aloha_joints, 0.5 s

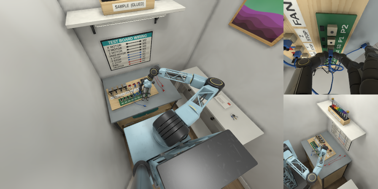R joints 78 98 81 123 104 -68 39, 539 -26 66, -6 52 -85, -100 -3 5, 8, tips 0 -17 174, 30 110 169, 0 14 177, -30 108 169. Torso joints 620. Base. Camera 5 177 908, 50 -20 -84, -37 -93 0
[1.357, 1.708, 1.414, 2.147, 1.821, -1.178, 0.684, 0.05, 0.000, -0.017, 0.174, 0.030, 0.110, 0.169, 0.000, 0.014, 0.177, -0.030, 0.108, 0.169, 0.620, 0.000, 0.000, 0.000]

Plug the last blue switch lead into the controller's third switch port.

[1.326, 1.700, 1.410, 2.116, 1.846, -1.209, 0.699, 0.00, 0.000, 0.009, 0.161, 0.030, 0.104, 0.173, 0.000, -0.026, 0.153, -0.030, 0.098, 0.175, 0.618, 0.000, 0.000, 0.000]
